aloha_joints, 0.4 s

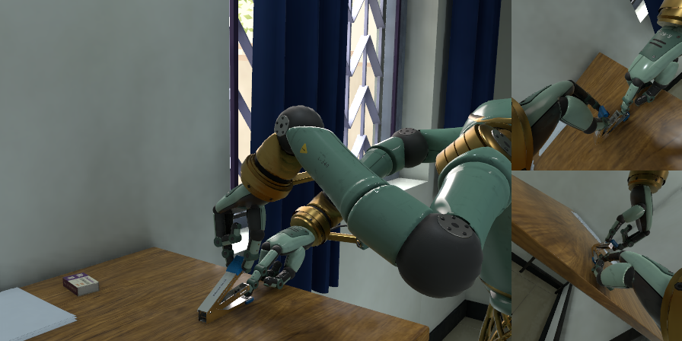R joints 86 -21 70 67 53 10 -136, 322 284 -12, 7 44 -90, 15 88 44, 0, tips 28 65 79, 24 93 102, 4 33 54. L joints 137 110 68 129 -103 -82 19, 319 356 60, 0 5 -100, -100 1 0, 7, tips 13 -24 104, 13 -50 106, 6 -37 53. Torso joints 544. Camera -118 864 291, 62 -77 -16, -78 -62 0
[2.388, 1.921, 1.180, 2.253, -1.804, -1.439, 0.325, 0.09, 0.013, -0.024, 0.104, 0.013, -0.050, 0.106, 0.006, -0.037, 0.053, 1.509, -0.371, 1.214, 1.168, 0.931, 0.181, -2.375, 0.00, 0.028, 0.065, 0.079, 0.024, 0.093, 0.102, 0.004, 0.033, 0.054, 0.544]

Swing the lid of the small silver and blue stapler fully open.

[2.431, 1.883, 1.283, 2.052, -1.703, -1.527, 0.149, 0.00, 0.014, -0.033, 0.102, 0.015, -0.039, 0.102, 0.006, -0.037, 0.053, 1.511, -0.373, 1.211, 1.167, 0.935, 0.182, -2.375, 0.00, 0.028, 0.066, 0.079, 0.023, 0.090, 0.102, 0.004, 0.033, 0.054, 0.544]
